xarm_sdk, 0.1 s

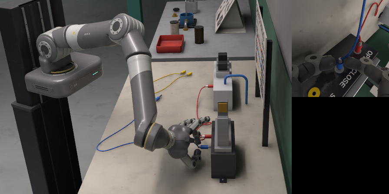R 707 -17 55, 19 80 -57, -30 60 74, 15, tips 0 -21 158, 30 97 175, 0 17 161, -30 97 175. Base. Camera 1383 -1235 962, -53 72 -45, 83 55 -8
arm.set_servo_cartesian([707.4, -16.9, 55.1, 127.3, 20.7, -178.5])
arm.set_gripper_position(81)
arm.move_thumb(0.0, -20.6, 158.3)
arm.move_index(30.3, 97.0, 175.1)
arm.move_middle(0.0, 17.3, 160.8)
arm.move_ring(-30.3, 97.2, 175.1)
base.move(0.0, 0.0, 0.0)

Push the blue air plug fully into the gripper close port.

arm.set_servo_cartesian([704.0, -14.6, 52.5, 127.5, 20.2, -177.6])
arm.set_gripper_position(17)
arm.move_thumb(0.0, -14.5, 157.4)
arm.move_index(30.3, 124.4, 156.8)
arm.move_middle(0.0, 11.1, 159.8)
arm.move_ring(-30.3, 124.6, 156.8)
